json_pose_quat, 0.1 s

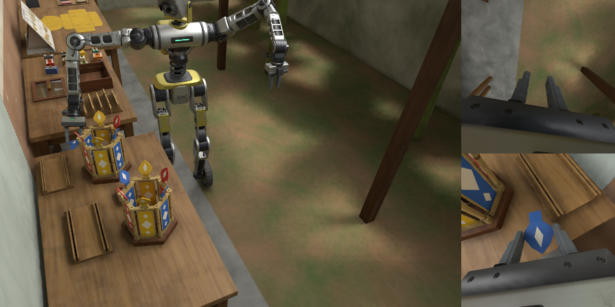R 286 -623 77, 63 -18 -75, -23 -97 4, 53. L 452 393 340, 1 0 -100, -7 100 0, 30. Base. Camera 1920 -434 1233, -72 30 -63, 34 94 5
{"right": {"position": [0.286, -0.623, 0.077], "rotation": [0.058, 0.931, -0.100, 0.346], "gripper": 0.053}, "left": {"position": [0.452, 0.393, 0.340], "rotation": [0.004, -0.035, 0.999, 0.002], "gripper": 0.030}, "base": [0.000, 0.000, 0.000]}

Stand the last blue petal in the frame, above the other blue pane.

{"right": {"position": [0.280, -0.627, 0.110], "rotation": [0.079, 0.933, -0.092, 0.338], "gripper": 0.048}}
